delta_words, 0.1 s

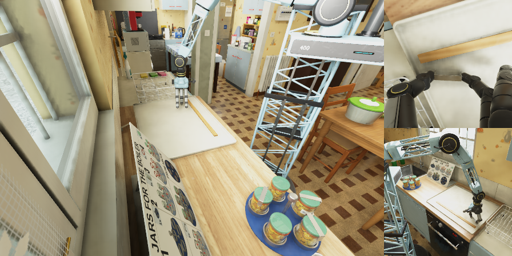R -66 556 1158, 0 100 0, 7 0 -100, 58, tips 0 -42 175, 30 118 163, 0 39 178, -30 119 162. Camera 589, 1 57 82, 100 -2 0

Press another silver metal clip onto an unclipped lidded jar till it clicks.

R up 3 close 15t500514497i500493505m500479495r500492506
